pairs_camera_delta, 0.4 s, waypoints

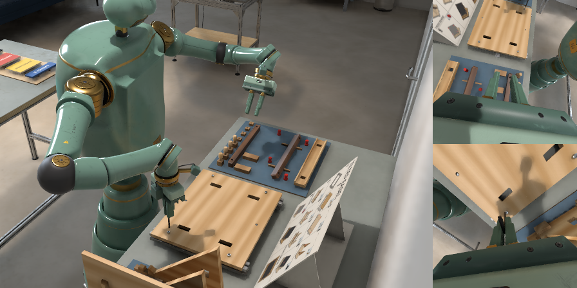R -140 200 1331, -2 82 57, 59 47 -66, 4. L 129 -116 1621, -29 96 -5, -91 -25 33, 24. Base. Camera 1037, 2 -82 -56

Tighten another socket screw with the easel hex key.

R: position x=-2 y=+4 z=-4 rotation rx=+0.0 ry=+0.3 rz=+0.1 grip=-4 | L: position x=+0 y=+0 z=+0 | base forward=+0 left=+0 turn_left=+0.0
